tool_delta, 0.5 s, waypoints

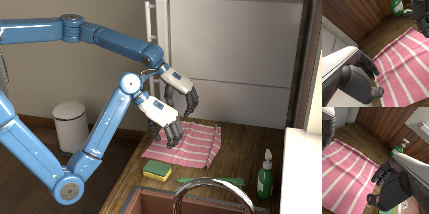R -20 908 1263, 0 100 2, 95 1 -31, 38, tips 21 37 176, 30 96 178, 5 96 178, -18 97 173, -39 100 155. L 46 914 1473, 1 100 3, -95 0 32, 38, tips 21 -37 177, 30 -96 178, 5 -96 178, -18 -97 172, -39 -100 155. Camera 1001, -2 52 86, 100 4 0

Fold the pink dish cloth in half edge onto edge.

R502546546499501500500t500500500l500500500 L498449542501500500501t500500500i500500500l500500500
